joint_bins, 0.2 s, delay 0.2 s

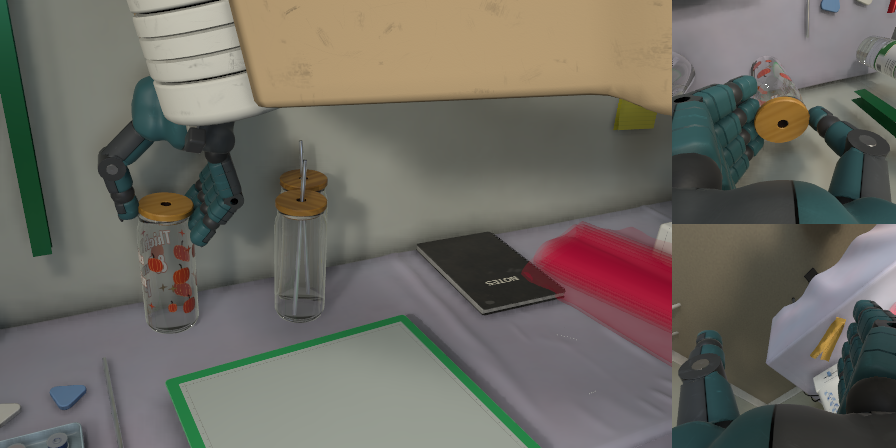R joints 57 16 62 19 -116 -81, 661 -241 227, 0 0 -100, 0 100 0, 156, tips 0 -96 181, 43 93 184, 14 93 184, -14 93 184, -43 93 184. L joints 5 77 60 -118 82 103, 341 838 178, -5 27 -96, -62 75 24, 59, tips 0 43 180, 43 -42 183, 14 -42 183, -14 -42 183, -43 -42 183. Torso joints 533. Camera -267 387 526, 84 30 -45, 36 -93 4

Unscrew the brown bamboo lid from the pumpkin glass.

128 128 128 128 128 128 255 128 128 128 128 128 128 128 128 128 128 128 128 128 128 128 128 128 129 128 128 128 133 128 135 128 128 124 128 128 122 128 128 124 128 128 124 128 128
